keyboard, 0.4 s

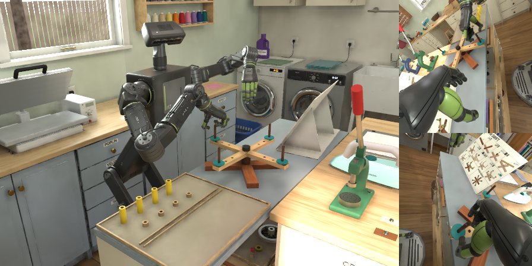R 58 533 1412, -6 98 17, 95 0 31, 31, tips 16 15 107, 16 79 107, 6 44 74, -10 41 66, -21 39 60. L 221 458 1671, -1 100 0, 12 0 99, 72, tips 15 -3 124, 21 -90 125, 4 -90 126, -12 -91 121, -28 -93 108. Base. Camera 663, -1 36 93, 100 2 0

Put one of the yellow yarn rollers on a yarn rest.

R> a14 r42 s26 k1 e1 L> x1
